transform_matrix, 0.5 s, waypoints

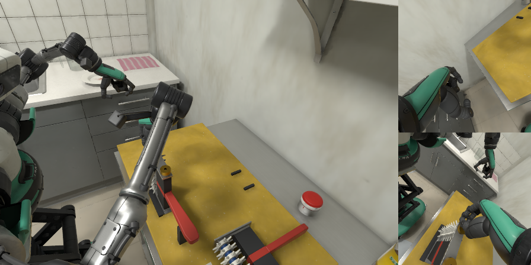R 426 -116 217, 0 0 -100, -3 100 0, 0, tips 23 52 116, 23 58 125, 4 54 121, -10 43 56, -22 42 51. L 417 222 209, 0 0 -100, -100 0 0, 28, tips 16 -17 107, 16 -77 107, 6 -44 74, -10 -40 66, -22 -39 60. Base. Camera 298 -565 613, 42 69 -59, 87 -49 6
right matrix: -1.000 -0.026 -0.004 0.426 -0.026 1.000 0.001 -0.116 0.004 0.001 -1.000 0.217; gripper: 0.000; thumb: 0.023 0.052 0.116; index: 0.023 0.058 0.125; middle: 0.004 0.054 0.121; ring: -0.010 0.043 0.056; little: -0.022 0.042 0.051
left matrix: -0.002 -1.000 0.002 0.417 -1.000 0.002 -0.004 0.222 0.004 -0.002 -1.000 0.209; gripper: 0.028; thumb: 0.016 -0.017 0.107; index: 0.016 -0.077 0.107; middle: 0.006 -0.044 0.074; ring: -0.010 -0.040 0.066; little: -0.022 -0.039 0.060
base: 0.000 0.000 0.000

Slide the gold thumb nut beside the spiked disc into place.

right matrix: -1.000 -0.025 -0.004 0.427 -0.025 1.000 0.003 -0.119 0.004 0.003 -1.000 0.217; thumb: 0.020 0.073 0.104; index: 0.019 0.035 0.115; middle: 0.005 0.041 0.116
left matrix: -0.002 -1.000 0.001 0.417 -1.000 0.002 -0.001 0.219 0.001 -0.001 -1.000 0.210; thumb: 0.016 -0.018 0.107; index: 0.016 -0.076 0.108; ring: -0.010 -0.040 0.065; little: -0.021 -0.039 0.060
